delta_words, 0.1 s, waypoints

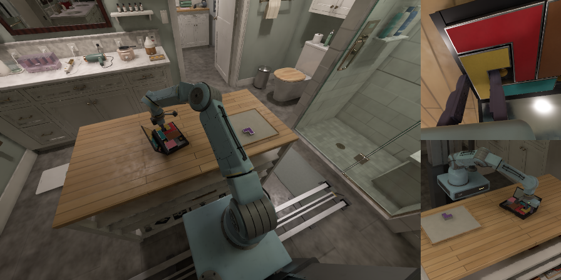R -285 599 593, 0 100 0, 58 0 -81, 30. Camera 634, 0 77 64, 100 0 0

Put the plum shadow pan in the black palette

R right 1 up 6 near 1 cw 1
